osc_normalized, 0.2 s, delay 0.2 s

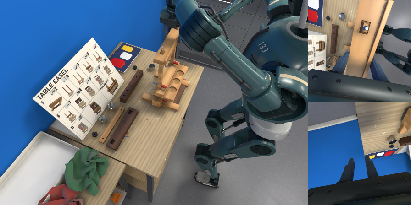R 456 -306 147, 68 1 -74, -1 100 0, 28. L 456 -26 357, 0 0 -100, -100 -1 0, 54. Base. Camera 248 690 921, 21 -53 -82, -92 -39 1

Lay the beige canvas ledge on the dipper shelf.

[0.000, 0.000, 0.000, 0.000, 0.000, 0.000, 0.50, -0.001, -0.003, -0.032, 0.000, 0.000, 0.000, 0.20, 0.000, 0.000, 0.000]
